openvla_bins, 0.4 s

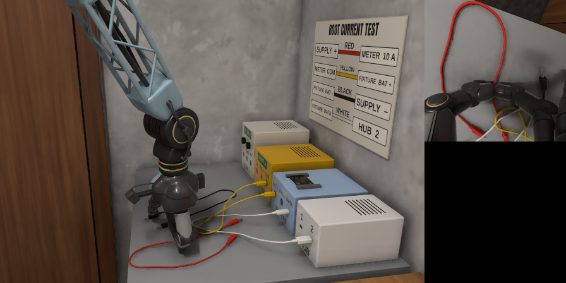R -77 218 831, 1 91 42, -38 -38 84, 0, tips 0 -11 159, 30 119 162, 0 7 162, -30 125 157. Camera 1261, 0 -96 -28

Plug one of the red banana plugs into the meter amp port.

123 127 123 131 126 128 0 128 131 125 128 123 133 128 120 123 128 122 132
